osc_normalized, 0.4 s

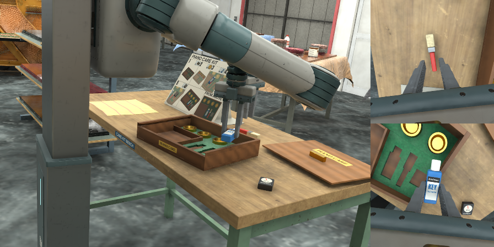R 423 -61 112, 0 -1 -100, 65 -76 1, 34. L 680 211 89, 0 1 -100, -93 -38 0, 35. Base. Camera -323 -1192 526, 43 86 -28, 90 -43 9

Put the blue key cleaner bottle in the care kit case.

[-0.231, 0.367, 0.009, 0.006, 0.008, -0.313, 0.52, 0.000, 0.002, 0.000, 0.000, 0.000, 0.000, 0.46, 0.000, 0.000, 0.000]
